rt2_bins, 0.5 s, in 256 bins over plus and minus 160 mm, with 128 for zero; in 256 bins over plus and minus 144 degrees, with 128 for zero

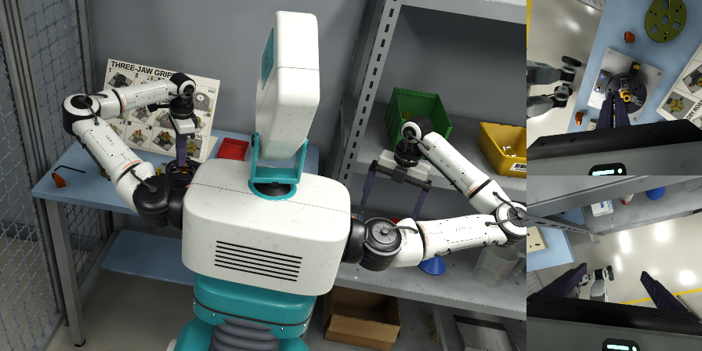R 349 -320 182, 0 0 -100, -34 -94 0, 128. L 465 311 129, 0 0 -100, 85 52 0, 4. Base. Camera -704 -27 969, 81 5 -58, 15 -98 12

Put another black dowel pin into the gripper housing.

0 128 128 128 128 128 128 0 128 128 115 128 128 128 255 128 128 128
